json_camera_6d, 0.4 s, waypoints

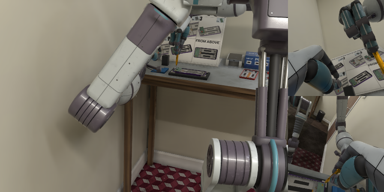R 154 -212 1417, -12 94 32, -57 20 -80, 0, tips 24 46 153, 26 69 155, 9 56 79. L 73 -218 1520, 43 5 90, 1 100 -6, 0, tips 22 -45 154, 25 -71 155, 9 -54 93. Base. Camera 1254, 3 -93 -37
{"right": {"position": [0.154, -0.212, 1.417], "rotation": [0.813, 0.273, -0.514, -0.570, 0.198, -0.798], "gripper": 0.000, "thumb": [0.024, 0.046, 0.153], "index": [0.026, 0.069, 0.155], "middle": [0.009, 0.056, 0.079]}, "left": {"position": [0.073, -0.218, 1.520], "rotation": [0.904, -0.033, -0.427, 0.010, 0.998, -0.057], "gripper": 0.000, "thumb": [0.022, -0.045, 0.154], "index": [0.025, -0.071, 0.155], "middle": [0.009, -0.054, 0.093]}, "base": [0.000, 0.000, 0.000]}

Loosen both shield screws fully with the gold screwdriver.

{"right": {"position": [0.153, -0.210, 1.417], "rotation": [0.941, 0.178, -0.289, -0.328, 0.256, -0.909], "gripper": 0.000, "thumb": [0.027, 0.065, 0.147], "index": [0.027, 0.051, 0.148], "middle": [0.009, 0.056, 0.079]}, "left": {"position": [0.073, -0.218, 1.520], "rotation": [0.903, -0.033, -0.428, 0.010, 0.998, -0.057], "gripper": 0.001, "thumb": [0.022, -0.045, 0.154], "index": [0.024, -0.071, 0.156], "middle": [0.009, -0.055, 0.093]}, "base": [0.000, 0.000, 0.000]}
